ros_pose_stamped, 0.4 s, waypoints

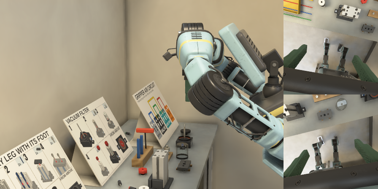R 407 -147 327, 0 0 -100, 0 -100 0, 110. L 408 143 386, 0 0 -100, 0 -100 0, 110. Base. Camera 186 1492 679, 28 -94 -21, -96 -28 -2
right_pose: {position: {x: 0.4066, y: -0.1474, z: 0.3269}, orientation: {x: -1.000, y: 0.000, z: 0.000, w: 0.000}}
right_gripper: {position: 0.1100}
left_pose: {position: {x: 0.4084, y: 0.1426, z: 0.3861}, orientation: {x: 1.000, y: 0.000, z: 0.000, w: 0.000}}
left_gripper: {position: 0.1100}
base: {forward: 0.0000, left: 0.0000, turn_left: 0.000}

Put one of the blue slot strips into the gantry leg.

right_pose: {position: {x: 0.4063, y: -0.1472, z: 0.3270}, orientation: {x: -1.000, y: 0.000, z: 0.000, w: 0.000}}
left_pose: {position: {x: 0.4079, y: 0.1428, z: 0.3862}, orientation: {x: 1.000, y: 0.000, z: 0.000, w: 0.000}}
base: {forward: 0.0399, left: 0.0651, turn_left: 0.005}
